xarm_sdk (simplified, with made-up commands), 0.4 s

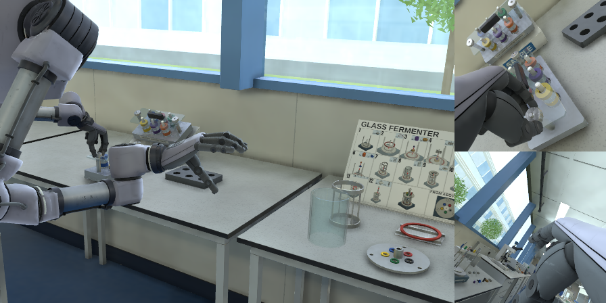R 323 -378 1102, 61 -61 -50, 35 -35 87, 96, tips 15 -12 123, 26 105 124, 5 106 125, -16 106 122, -40 102 103. L 404 500 911, -1 1 -100, -93 -36 0, 18, tips 16 -31 124, 22 -65 125, 5 -63 125, -12 -43 55, -28 -40 51. Base. Camera -313 -1174 1425, 60 75 -27, 79 -62 3
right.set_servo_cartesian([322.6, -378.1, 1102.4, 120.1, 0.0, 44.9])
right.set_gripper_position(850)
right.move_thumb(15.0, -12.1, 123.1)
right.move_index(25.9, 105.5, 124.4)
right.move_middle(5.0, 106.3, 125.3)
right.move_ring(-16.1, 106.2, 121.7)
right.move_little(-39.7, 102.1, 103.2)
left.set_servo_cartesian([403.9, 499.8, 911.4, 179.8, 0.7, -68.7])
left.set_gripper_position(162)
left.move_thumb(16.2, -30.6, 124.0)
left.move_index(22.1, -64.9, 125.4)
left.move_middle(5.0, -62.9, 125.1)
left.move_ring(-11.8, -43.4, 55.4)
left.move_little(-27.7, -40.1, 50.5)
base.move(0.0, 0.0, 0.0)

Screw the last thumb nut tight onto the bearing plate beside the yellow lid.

right.set_servo_cartesian([322.9, -378.5, 1102.8, 120.0, 0.1, 44.8])
right.move_thumb(15.0, -11.9, 123.1)
right.move_index(25.9, 105.4, 124.4)
right.move_middle(5.0, 106.2, 125.3)
right.move_ring(-16.1, 106.2, 121.8)
right.move_little(-39.7, 102.0, 103.2)
left.set_servo_cartesian([403.3, 499.0, 911.5, 179.9, -0.1, -109.3])
left.set_gripper_position(13)
left.move_thumb(20.9, -73.3, 101.0)
left.move_index(20.1, -40.0, 115.4)
left.move_middle(5.0, -41.3, 114.2)
left.move_ring(-11.6, -43.5, 55.4)
left.move_little(-27.4, -39.8, 50.9)
base.move(0.1, 0.0, 0.0)
